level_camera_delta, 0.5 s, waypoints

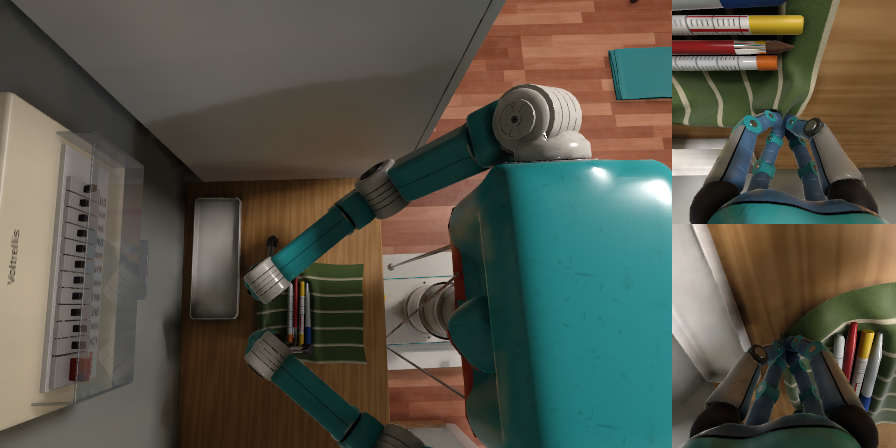R -173 1068 55, -20 98 3, 57 14 -81, 1, tips 0 -6 125, 9 0 125, 0 9 125, -5 0 127. L -168 1071 -92, -21 98 0, 69 14 -71, 0, tips 0 7 124, 10 0 124, 0 -5 127, -9 0 126. Base. Camera 1111, 0 98 18, 100 0 0

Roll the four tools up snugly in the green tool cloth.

R566490499497500511499t500509496i490500495m500490495r513500494 L563487499500500510500t500493497i491500495m500513494r513500492 B500500500
